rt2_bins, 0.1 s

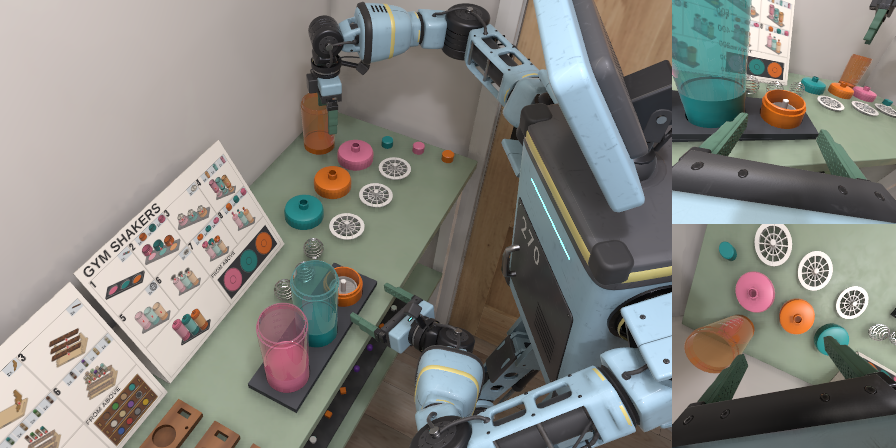R 397 -580 204, 0 1 -100, -12 99 1, 106. L 345 -124 50, 62 -75 -23, -77 -64 0, 96. Base. Camera 500 602 1106, -7 -67 -74, -99 11 0

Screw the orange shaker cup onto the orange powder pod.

0 130 107 123 128 127 150 9 128 128 128 128 128 128 32 128 128 128
